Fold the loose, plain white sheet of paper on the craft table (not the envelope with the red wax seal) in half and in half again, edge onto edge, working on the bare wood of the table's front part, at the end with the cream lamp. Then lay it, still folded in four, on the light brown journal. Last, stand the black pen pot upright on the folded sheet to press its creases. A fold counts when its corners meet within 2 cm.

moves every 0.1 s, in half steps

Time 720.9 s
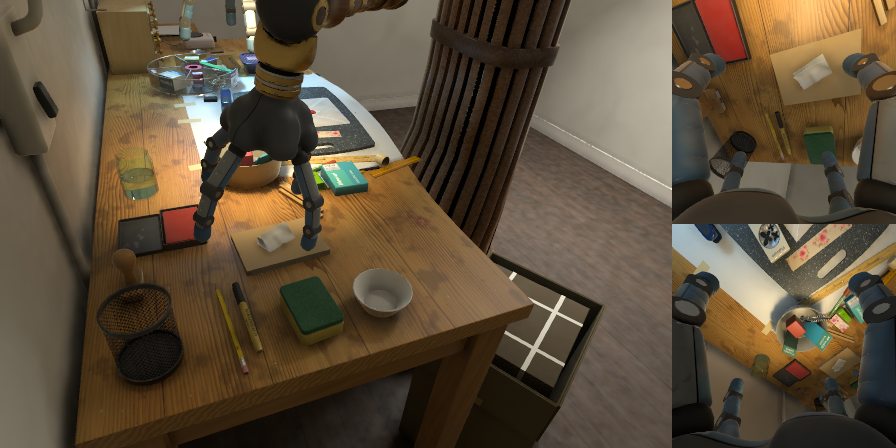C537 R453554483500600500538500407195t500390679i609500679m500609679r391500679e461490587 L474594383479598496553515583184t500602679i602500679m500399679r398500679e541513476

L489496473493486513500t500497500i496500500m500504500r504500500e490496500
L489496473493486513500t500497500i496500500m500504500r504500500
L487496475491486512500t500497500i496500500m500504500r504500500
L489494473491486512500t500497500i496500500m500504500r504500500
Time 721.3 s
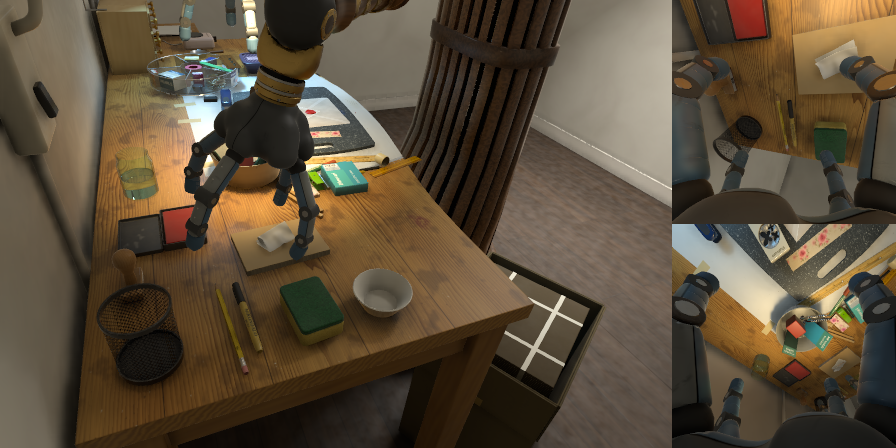C537 R453554483500600500538500407195t500390679i609500679m500609679r391500679e461490587 L470593376471595488542524588175t500598679i596500679m500404679r404500679e540513476

L489494473491486514500t500497500i496500500m500504500r504500500
L489496473493486515500t500497500i496500500m500504500r504500500
L489496473493486513500t500496500i496500500m500504500r504500500
L487496473491486512500t500492500i496500500m500504500r504500500
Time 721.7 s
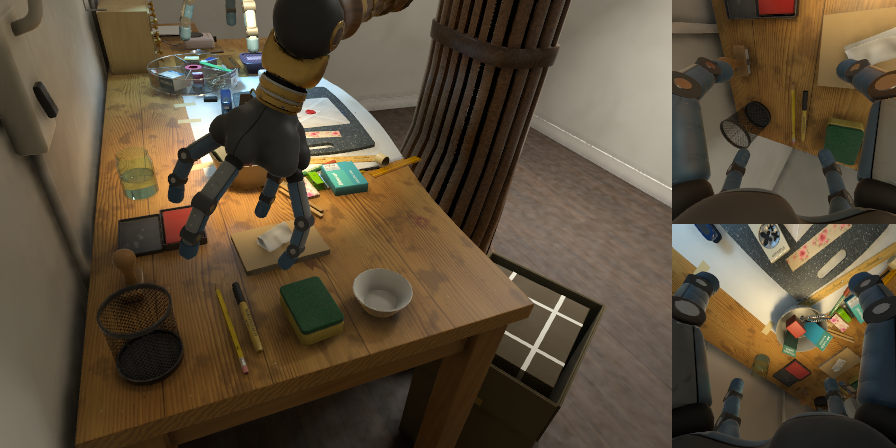C537 R453554483500600500538500407195t500390679i609500679m500609679r391500679e461490587 L467592369463591480530532590166t500594679i592500679m500408679r408500679e540513475

L487496473491486512500t500496500i496500500m500504500r504500500
L489496473491486512500t500493500i496500500m500504500r504500500
L489494473491486512500t500498500i496500500m500504500r504500500
L487494473493486515500t500493500i496500500m500504500r504500500
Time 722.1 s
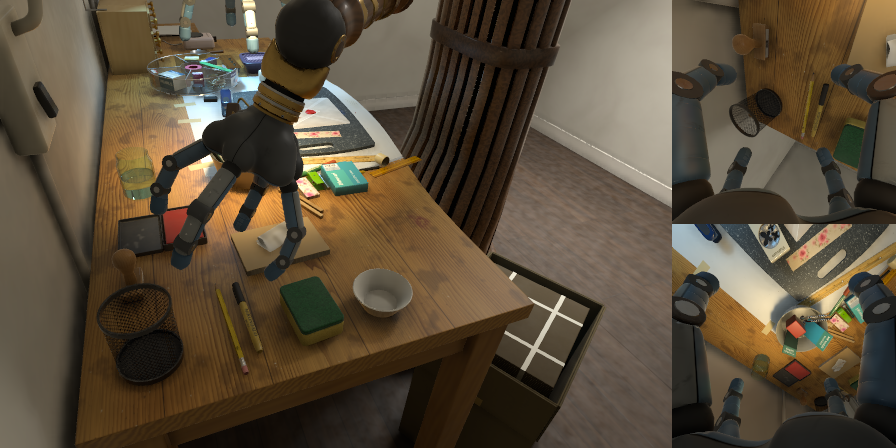C537 R453554483500600500538500407195t500390679i609500679m500609679r391500679e461490587 L464592362458586470517539590154t500587679i587500679m500413679r413500679e539512475

L487496473493486515500t500499500i496500500m500504500r504500500
L487496473491486512500t500494500i496500500m500504500r504500500
L487496475491486512500t500499500i496500500m500504500r504500500
L487496475491484512500t500493500i496500500m500504500r505500500
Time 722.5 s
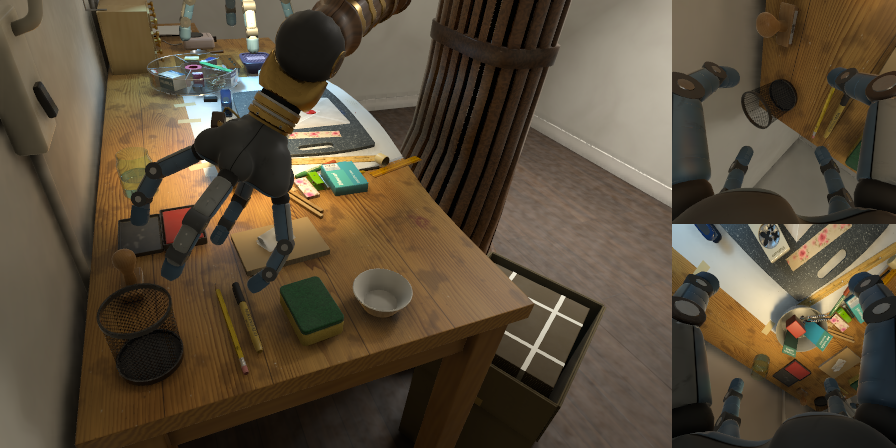C537 R453554483500600500538500407195t500390679i609500679m500609679r391500679e461490587 L461592355453579461502545589145t500582679i583500679m500417679r417500679e538511474

L489496473491484512500t500498500i495500500m500505500r505500500
L489494475491486512500t500493500i495500500r505500500
L487494475493486513500t500499500i495500500m500505500r505500500
L490496481494490509500i495500500m500505500r505500500
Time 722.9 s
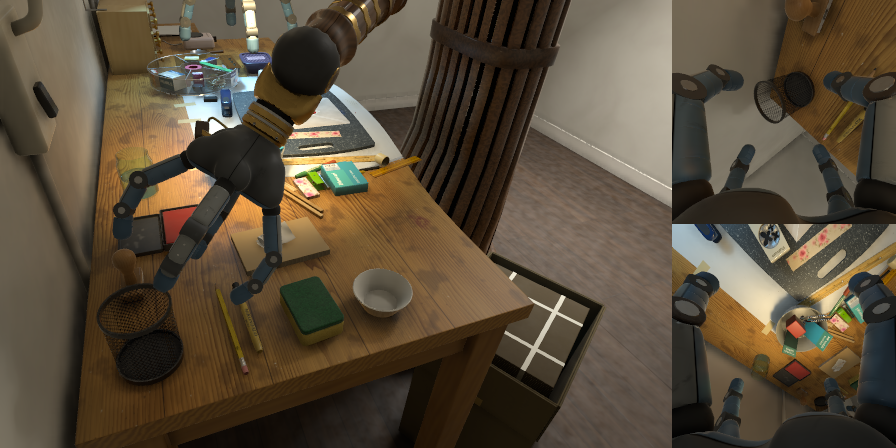C537 R453554483500600500538500407195t500390679i609500679m500609679r391500679e461490587 L457591348451572452488549586135t500577679i578500679m500422679r423500679e536510473

Lt500500499i496500500
Lt500498500
Lt500497500
Li496500500m500504500r504500500
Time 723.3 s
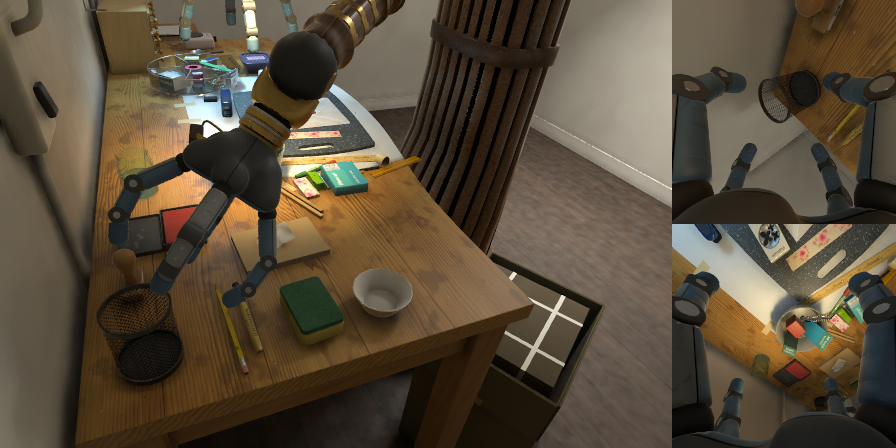C537 R453554483500600500538500407195t500390679i609500679m500609679r391500679e461490587 L457591347450571450485550585130t500576679i574500679m500426679r426500679e535510472

L491514492t500498500i498500500m500502500r502500500
L476544477t500498500i497500500m500503500r503500500
L468556469t500500499i499500500m500501500r501500500
L473546472t500500499
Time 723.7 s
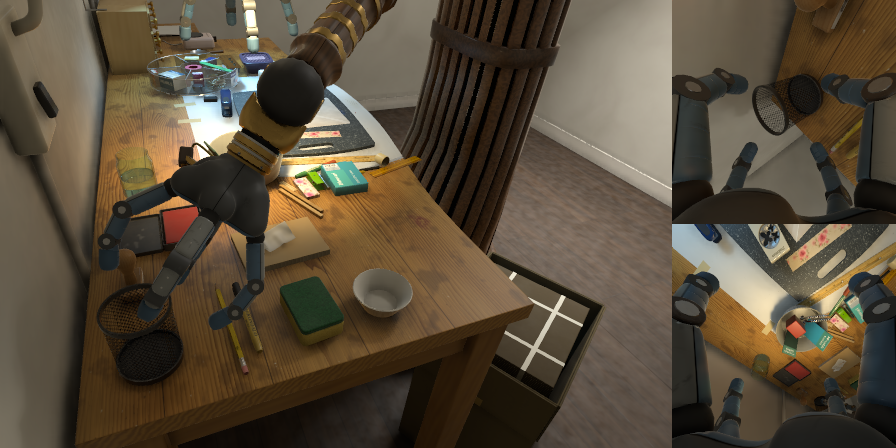C537 R453554483500600500538500407195t500390679i609500679m500609679r391500679e461490587 L452599342450571450485550585125t500574679i571500679m500428679r428500679e530505462

L476534479t500496500i494500500m500506500r506500500
L479526483t500496500i498500500m500502500r502500500
L486516489i496500500m500504500r504500500
L493508494i501500500m500499500r499500500
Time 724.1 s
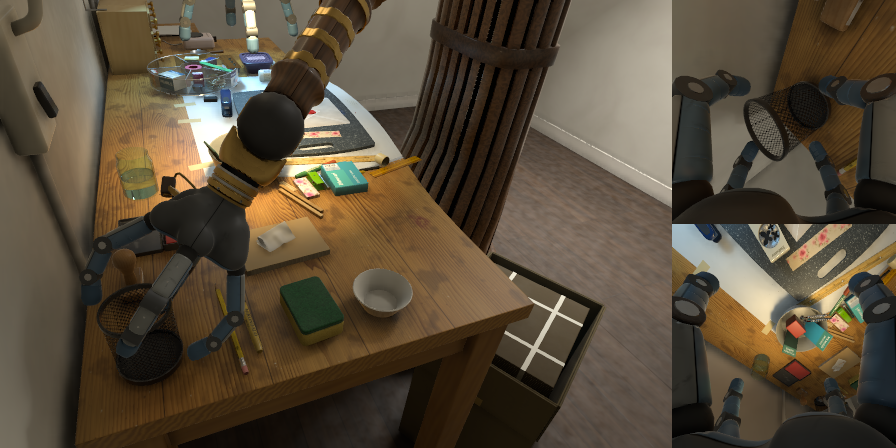C537 R453554483500600500538500407195t500390679i609500679m500609679r391500679e461490587 L447607337450571449485551585119t500570679i568500679m500432679r432500679e528496445

L493506496
L497502497i502500500e522442396
L504494499e519460428
Lr499500500e510484473
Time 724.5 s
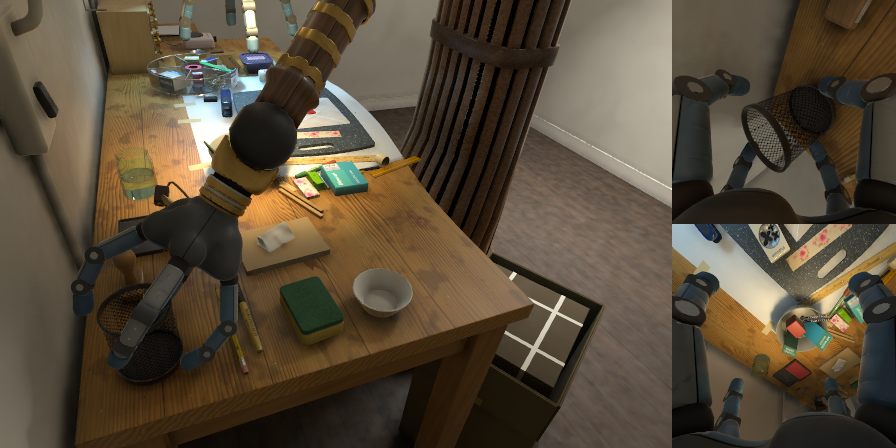C537 R453554483500600500538500407195t500390679i609500679m500609679r391500679e461490587 L446609335451570449485551585119t500570679i569500679m500431679r431500679e531487429

hold
Lt500497500i497500500m500503500r503500500
Lt500495500i495500500m500505500r505500500
hold
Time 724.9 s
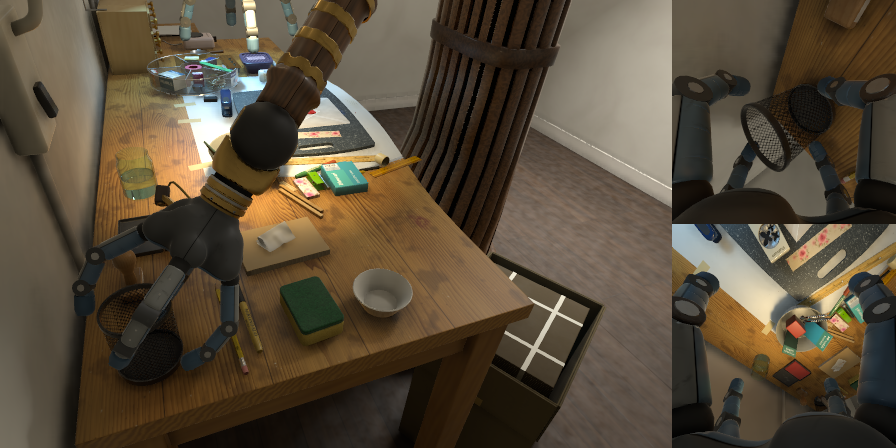C537 R453554483500600500538500407195t500390679i609500679m500609679r391500679e461490587 L446609335450571450485550585115t500568679i568500679m500433679r433500679e532487428

Lt500495500i495500500m500505500r505500500
Lt500495500i495500500m500505500r505500500
Lt500495500i495500500m500505500r505500500
Lt500495500i495500500m500505500r505500500
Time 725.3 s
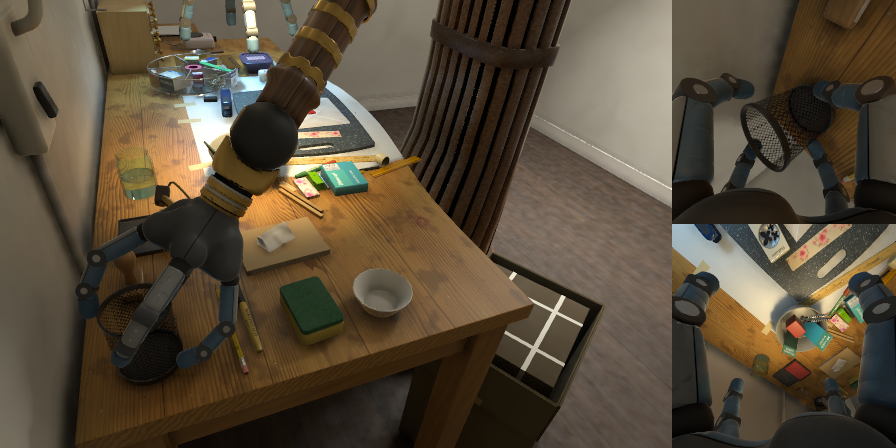C537 R453554483500600500538500407195t500390679i609500679m500609679r391500679e461490587 L446609335450571450485550585104t500562679i562500679m500438679r438500679e532487428

Lt500495500i495500500m500505500r505500500
Lt500495500i495500500m500505500r505500500
Lt500495500i494500500m500506500r505500500
Lt500501500i494500500m500506500r501500500
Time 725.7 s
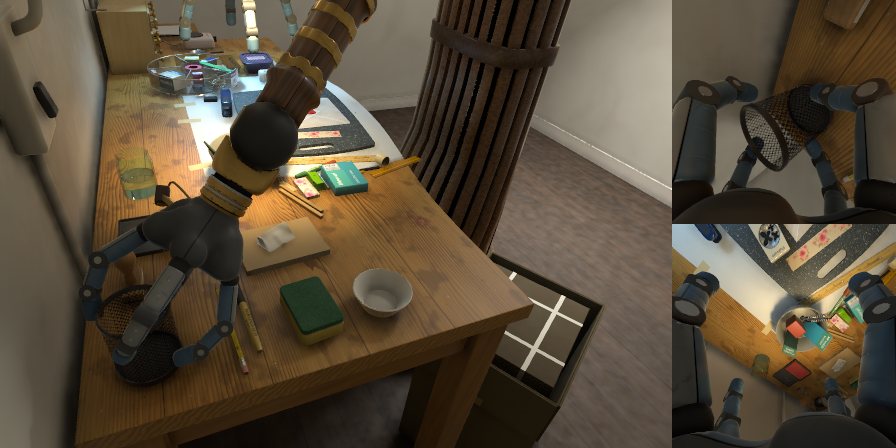C537 R453554483500600500538500407195t500390679i609500679m500609679r391500679e461490587 L446609335450571450485550585093t500557679i556500679m500444679r443500679e532487428

Li494500500m500506500
Li499500500m500506500
Lt500497500i497500499m500503499r504500499
Lt500493499i492500498m500507498r509500498
Lt500490498i487499496m500511496r513500497
Li487499496m500512496r513500497
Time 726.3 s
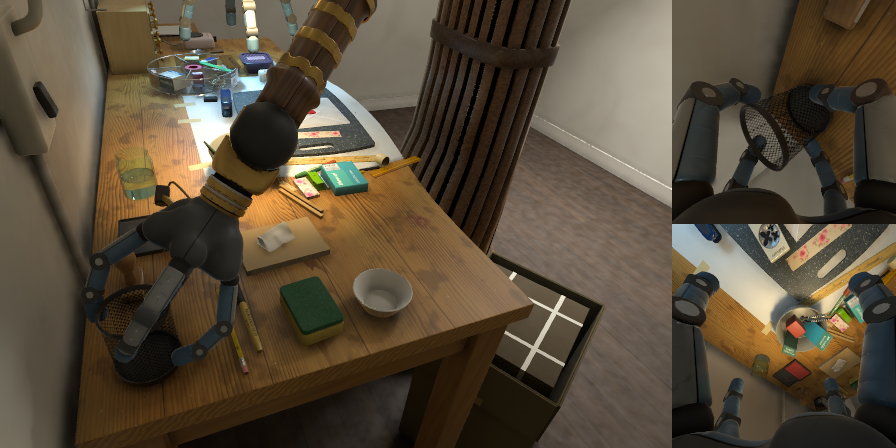C537 R453554483500600500538500407195t500390679i609500679m500609679r391500679e461490587 L446609335450571450485550585087t500556679i553500679m500449679r445499679e532487428

hold
Lm501511497
hold
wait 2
L503486507500500502500e484524546
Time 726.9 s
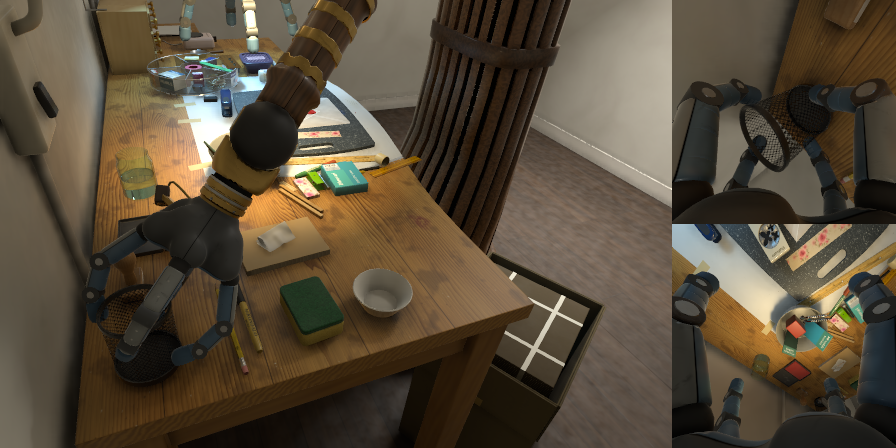C537 R453554483500600500538500407195t500390679i609500679m500609679r391500679e461490587 L446609335451571450486550585086t500556678i552500678m499450678r445499679e532487428

L502476509e471544586
L506470511e479538577
L507466506e492522545
L508468502e497512526
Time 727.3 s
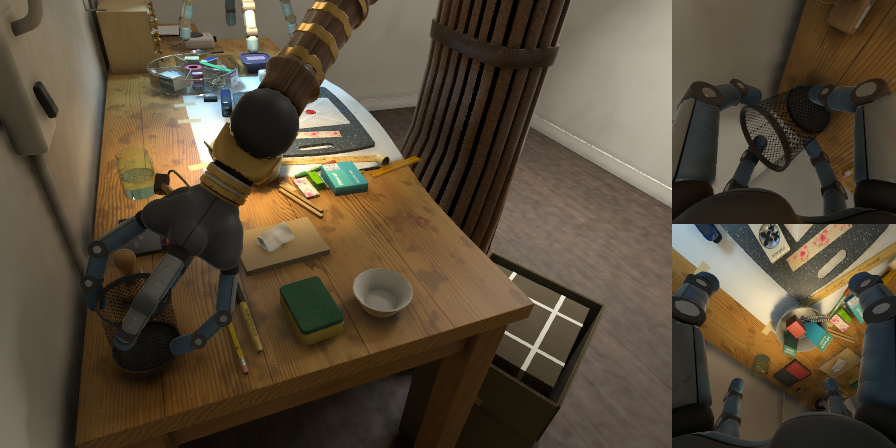C537 R453554483500600500538500407195t500390679i609500679m500609679r391500679e461490587 L446604336450571450485550586086t500556679i551501678m499450678r445499679e527496446

L506472501
L503472503
L502472502
L506470511
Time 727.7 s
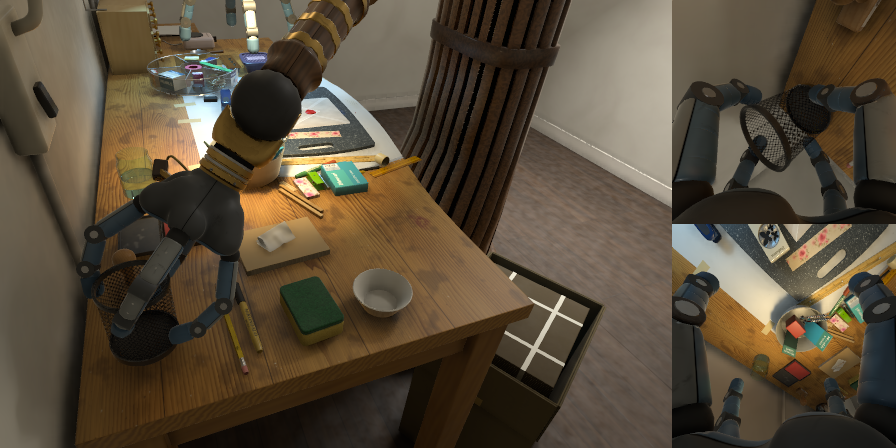C537 R453554483500600500538500407195t500390679i609500679m500609679r391500679e461490587 L447599336450571450485550585086t500556679i551501678m499450678r445499679e527498452

L516460530
L525452544t500492498i490499498m502510498r512501497
L533458558
L540470572
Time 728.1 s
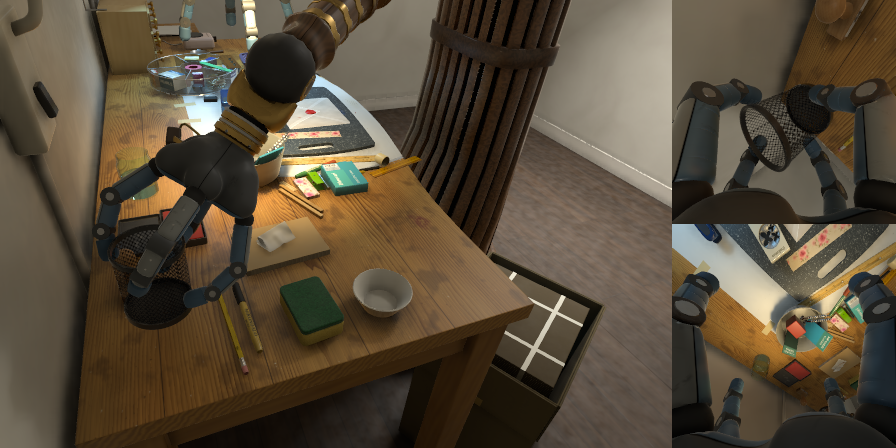C537 R453554483500600500538500407195t500390679i609500679m500609679r391500679e461490587 L451590345450571450485550585086t500556678i552501678m499450678r445499679e532507469

L545482579
L545490579
L543494577
L542498572
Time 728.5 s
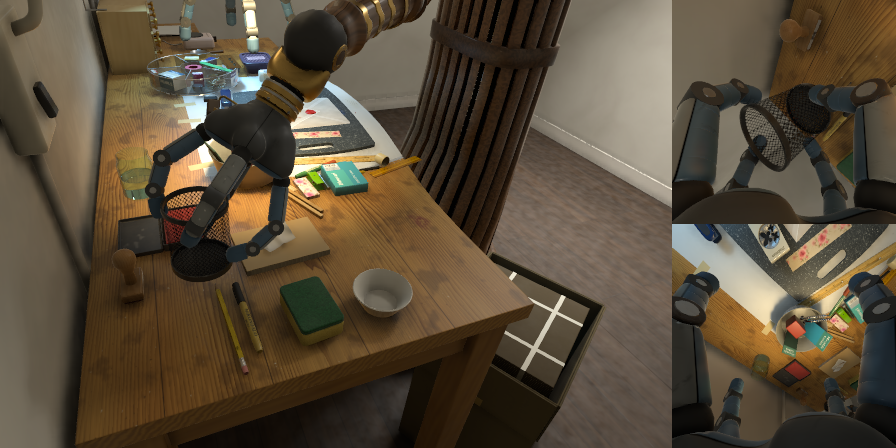C537 R453554483500600500538500407195t500390679i609500679m500609679r391500679e461490587 L461587362450571450485550585086t500556678i552501678m499450678r445499679e551518484

L539498568
L537500565i489498497m503510497r512502497
L536500561
L537500559
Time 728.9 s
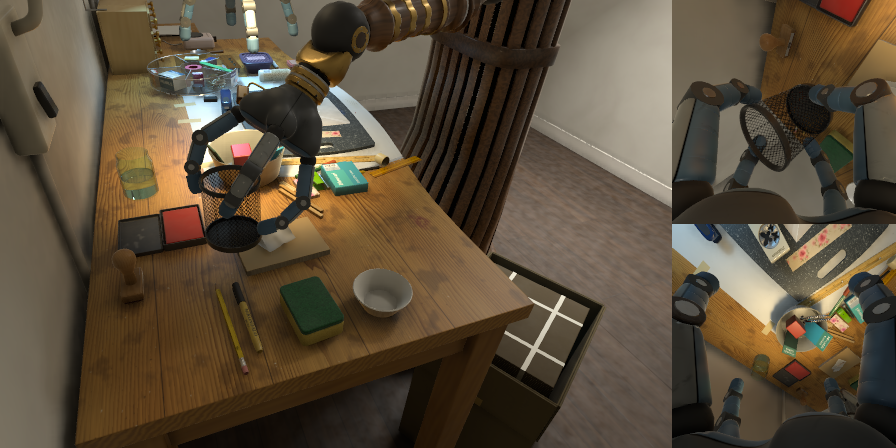C537 R453554483500600500538500407195t500390679i609500679m500609679r391500679e461490587 L469587376450570449485550585086t500556678i552501678m500450678r445499678e578523484

L539504566e604498473
L543508577
L545520579
L537544567
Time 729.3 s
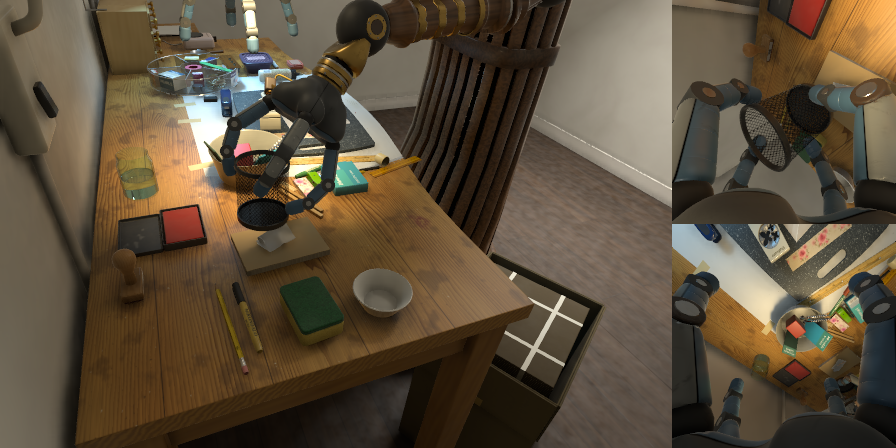C537 R453554483500600500538500407195t500390679i609500679m500609679r391500679e461490587 L477589391450570449485551585086t500556678i552501678m500450678r445499678e602521479

L527562547
L513562523
L504554509
L502542502
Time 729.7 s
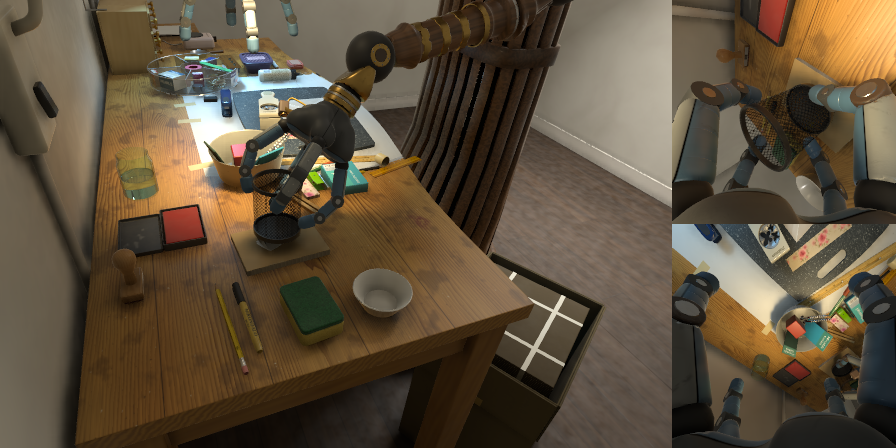C537 R453554483500600500538500407195t500390679i609500679m500609679r391500679e461490587 L480602397450570450485550585086t500556678i552501678m500450678r445499678e604521480

L502528502i489497498m502509498
hold
hold
L503500503
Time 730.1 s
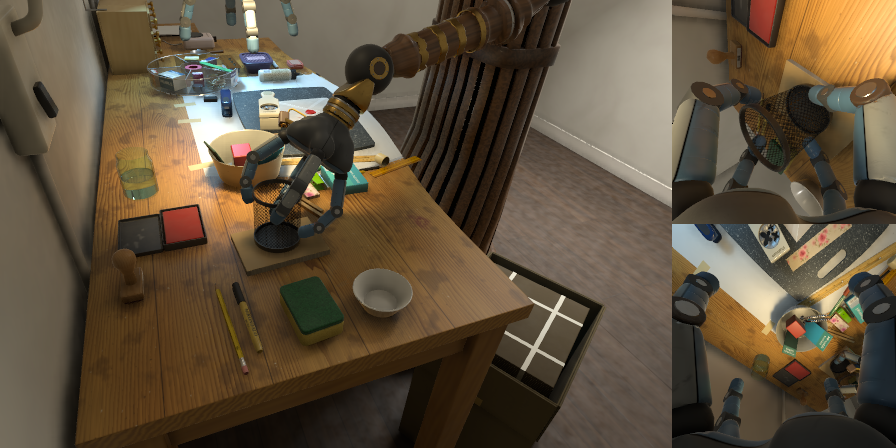C537 R453554483500600500538500407195t500390679i609500679m500609679r391500679e461490587 L480605397450570450485550585086t500555678i552500679m500450678r446499678e602521480

hold
Lt500495499i493499499m501506499r507502499
Lt500499500i499500500m500501500r501500500
Lt500501500i501500500m500499500r499500500
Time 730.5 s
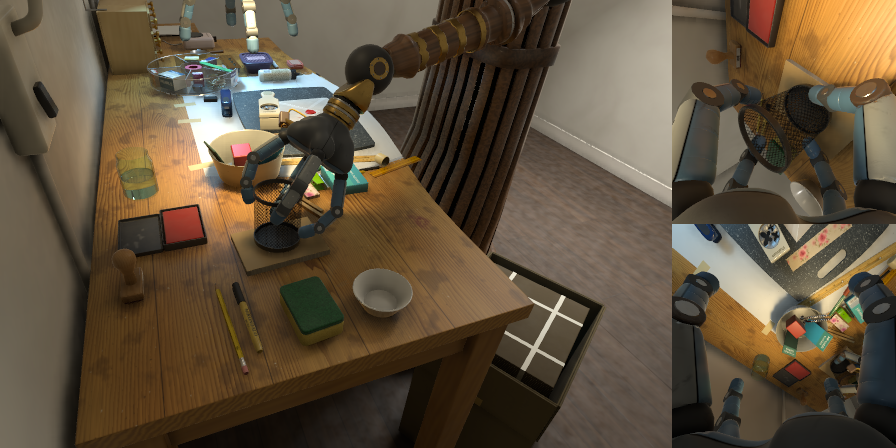C537 R453554483500600500538500407195t500390679i609500679m500609679r391500679e461490587 L481606397450571450485550585086t500556678i552500679m500449679r445498678e602521480

Lt500502500i502500500m500498500r498501500
Lt500503500i502500500m500498500r498501500
Lt500503500i503500500m500497500r497501500
Lt500507500i510500500m500489500r492500500
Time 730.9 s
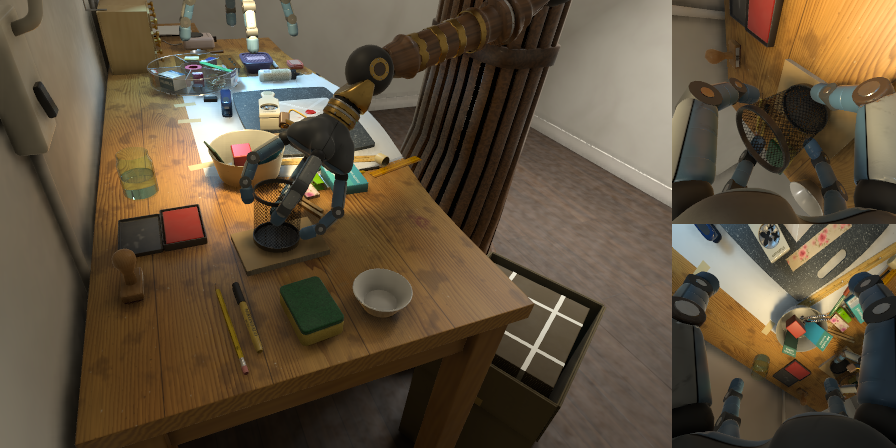C537 R453554483500600500538500407195t500390679i609500679m500609679r391500679e461490587 L481606397450571450485550585092t500559678i555500679m500447679r443499678e602521480

Lt500512500i515500500m500484500r487501500
L502498502t500517500i518500500m500480500r483501500
Lt500515500i516500500m500483500r485501500
Lt500508500
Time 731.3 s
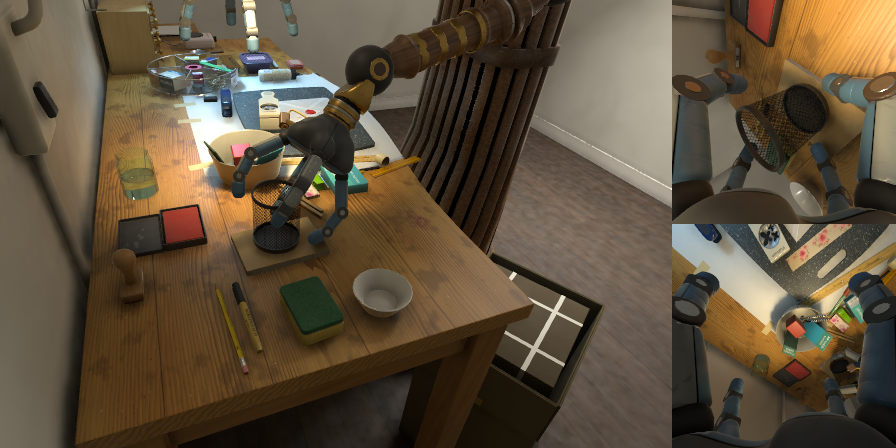C537 R453554483500600500538500407195t500390679i609500679m500609679r391500679e461490587 L481606397450571450485550585131t500576678i574500679m500426679r426500679e602521480

hold
hold
hold
L500484502500500498500t500503500i503500500m500497500r497500500e500500492
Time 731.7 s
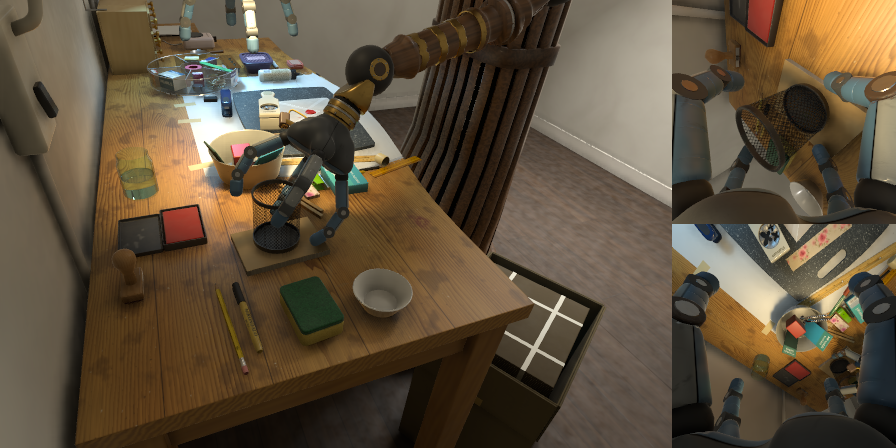C537 R453554483500600500538500407195t500390679i609500679m500609679r391500679e461490587 L481606397450571450485550585135t500577678i577500679m500423679r423500679e602521480

L500454500505500495500
L502430502508500491500t500504500i504500500m500496500r496500500
L503420503510500490500i503500500m500497500r497500500
L505418507510500490500t500503500i503500500m500496500r496500500
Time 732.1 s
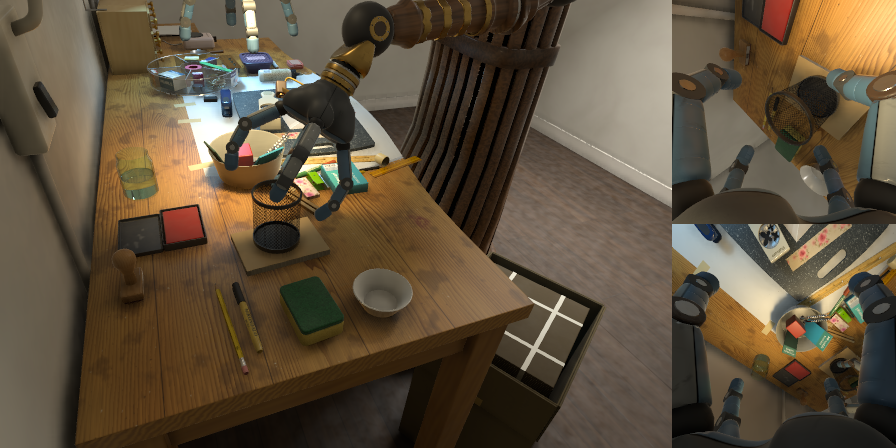C537 R453554483500600500538500407195t500390679i609500679m500609679r391500679e461490587 L481591397455577455488545588142t500581679i581500679m500419679r419500679e604521478

L509422514508500490500t500503500i503500500
L520428523508500490500i503500500m500497500r497500500e506498493
L532438533510500490500t500503500i504500500m500497500r497500500e519494490
L540448541510500490500m500497500r497500500e524492491
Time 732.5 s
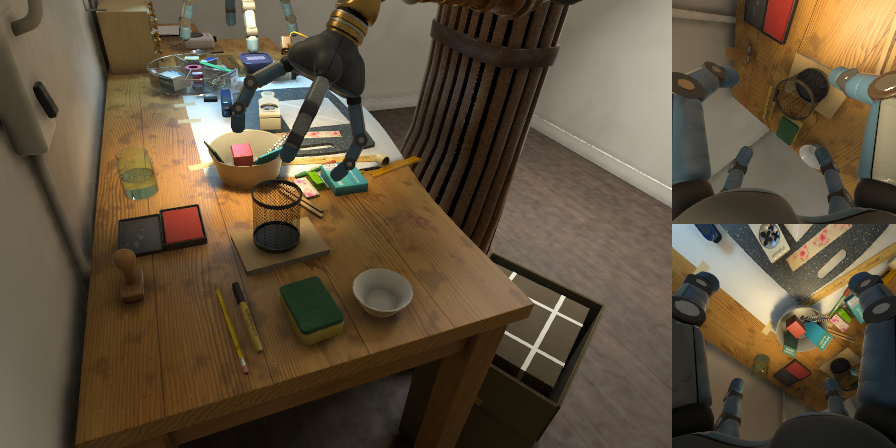C537 R453554483500600500538500407195t500390679i609500679m500609679r391500679e461490587 L487576403460583460492540591149t500585679i585500679m500416679r416500679e608520477

L544454544510500490500t500504500i504500500m500496500r496500500
L539464539508500491500
L522482523
L506496509
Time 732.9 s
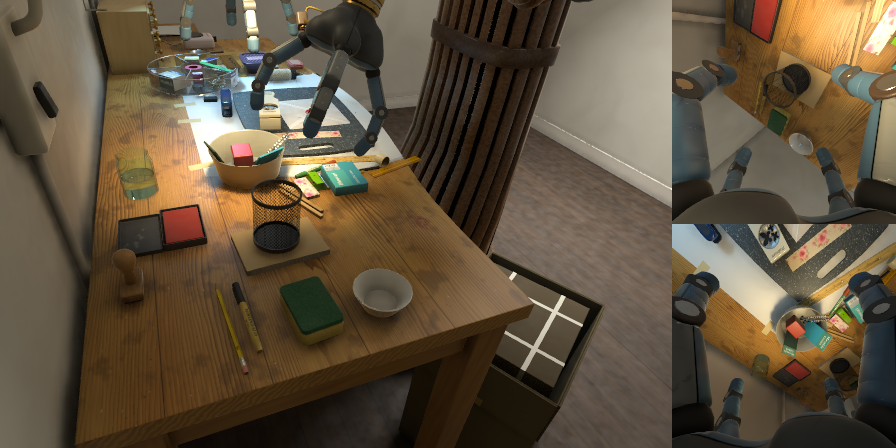C537 R453554483500600500538500407195t500390679i609500679m500609679r391500679e461490587 L493571410464586464493536593155t500588679i587500679m500413679r413500679e614518476

hold
hold
hold
hold
hold
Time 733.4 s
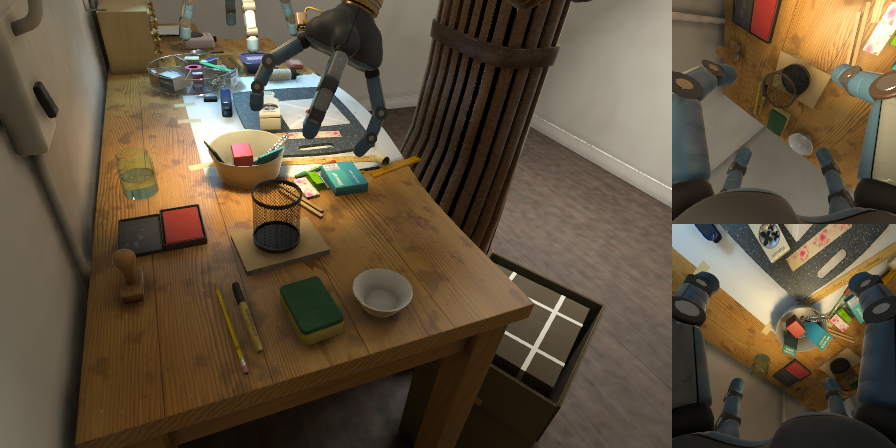C537 R453554483500600500538500407195t500390679i609500679m500609679r391500679e461490587 L493571409464586464493536593156t500588679i587500679m500413679r413500679e614518476

hold
hold
hold
hold
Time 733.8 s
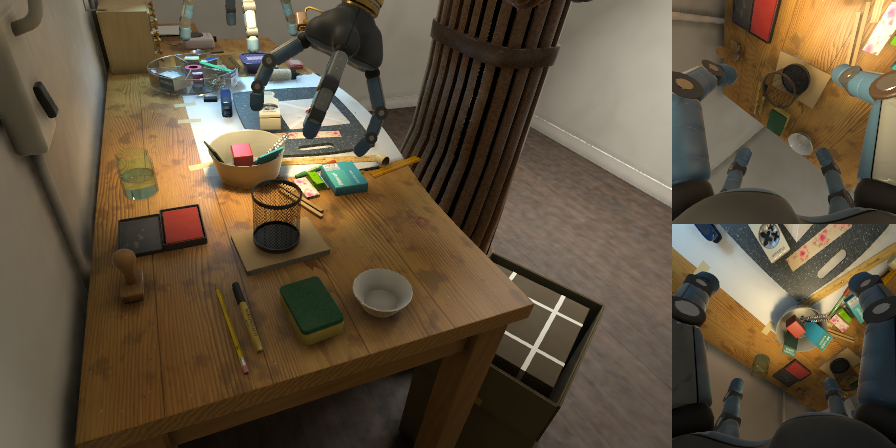C537 R453554483500600500538500407195t500390679i609500679m500609679r391500679e461490587 L493571409464586464493536593156t500588679i587500679m500413679r413500679e614518476

hold
hold
hold
hold
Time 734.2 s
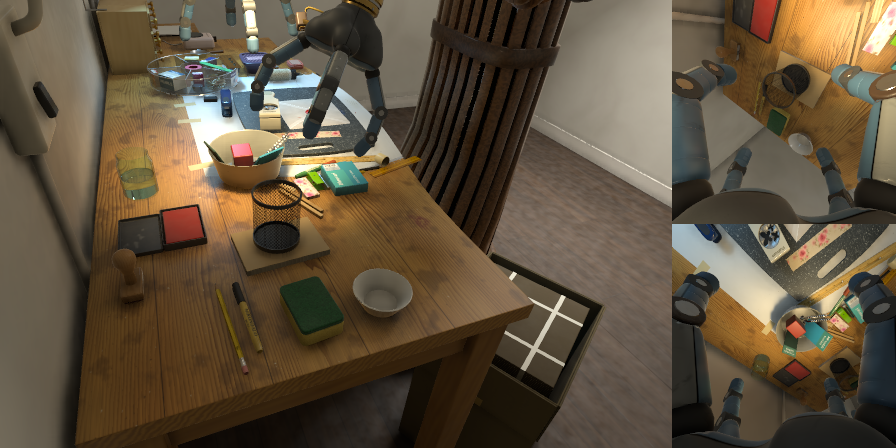C537 R453554483500600500538500407195t500390679i609500679m500609679r391500679e461490587 L493571409464586464493536593156t500588679i587500679m500413679r413500679e614518476

done
